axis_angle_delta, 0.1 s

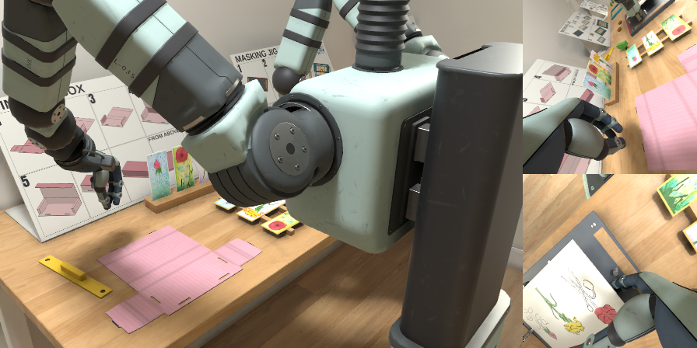R 339 -318 75, 0 -93 -37, 1 37 -93, 81, tips 12 -10 103, 20 88 105, 5 89 105, -8 34 56. L 442 220 123, 0 0 -100, -50 86 0, 4, tips 12 -31 105, 20 -48 106, 5 -48 105, -8 -34 55. Base. Camera -272 583 531, 62 -66 -43, -73 -68 0

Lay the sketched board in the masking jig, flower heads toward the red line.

right position: 0.0 0.3 0.0; rotation: -0.70 0.34 -0.62 0.4; gripper: 8.0; thumb: 0.0 -0.1 0.0; index: 0.0 0.2 0.0; middle: 0.0 0.1 0.0; ring: 0.0 0.0 0.0
left position: 0.0 -0.1 0.0; rotation: 0.98 0.17 -0.04 0.1; gripper: 0.5; thumb: 0.0 0.1 0.0; index: 0.0 0.0 0.0; middle: 0.0 0.0 0.0; ring: 0.0 0.0 0.0
base: 0.0 0.0 0.0
